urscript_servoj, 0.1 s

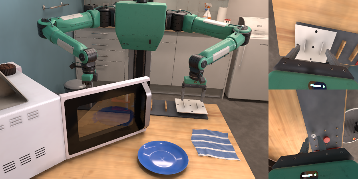R joints 82 45 -98 101 -98 78 -33, 577 -225 89, -1 0 -100, -100 0 1, 30. L joints 82 61 -101 111 -101 74 -128, 520 327 76, 1 -1 -100, 1 -100 1, 94. Torso joints 604. Base. Camera 1708 94 634, -91 -6 -41, -9 100 4
servoj([1.4375, 0.7871, -1.7178, 1.7682, -1.7103, 1.3532, -0.5702]) # right
rq_move(186) # right
servoj([1.4288, 1.0712, -1.7665, 1.9307, -1.7572, 1.2869, -2.2390]) # left
rq_move(38) # left
set_torso([0.604])
set_base([0.000, 0.000, 0.0000])

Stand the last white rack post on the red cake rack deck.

servoj([1.4334, 0.7850, -1.7193, 1.7667, -1.7155, 1.3496, -0.5681]) # right
set_base([0.000, 0.000, 0.0003])
